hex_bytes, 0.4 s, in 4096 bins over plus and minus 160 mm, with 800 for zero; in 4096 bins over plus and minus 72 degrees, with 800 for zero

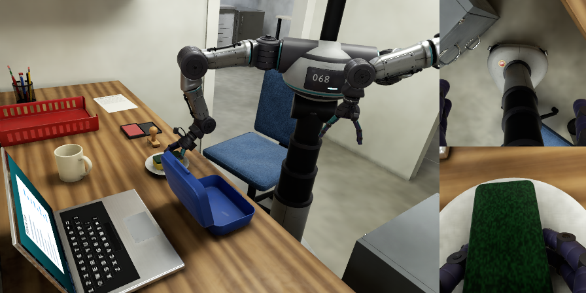R -131 567 934, -65 64 -40, -52 0 86, 44, tips 0 -31 96, 8 24 97, -8 24 97. L 347 354 747, 0 100 0, -98 0 20, 83, tips 0 50 96, 8 -49 97, -8 -49 97. Camera 1341, 4 48 88, 100 -7 0

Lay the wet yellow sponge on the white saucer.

8008008008008008007148007A880180084580F800846807800800800800800800000800800800800800800800800800
